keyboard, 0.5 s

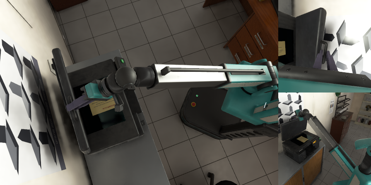R -260 817 150, -81 50 -30, -47 -86 -17, 17. Camera 1371, 0 97 25, 100 0 0

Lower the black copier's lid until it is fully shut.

> d24 f7 w9 x8
